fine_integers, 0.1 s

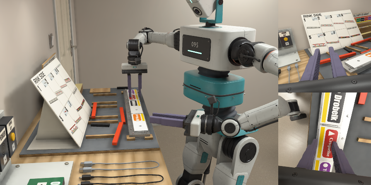R 292 -315 53, 0 0 -100, 93 -36 0, 38. L 465 213 130, 70 -72 0, -72 -70 0, 24. Base. Camera 972 1128 531, -42 -86 -28, -90 44 -1
29193,-31484,5260,-25930,-17724,-20,3814,46512,21303,12988,17487,-7350,17528,2394,0,0,0

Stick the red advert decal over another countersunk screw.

29310,-31566,5460,-25922,-17715,-11,3814,46526,21296,12970,17513,-7350,17501,2394,11,4,3
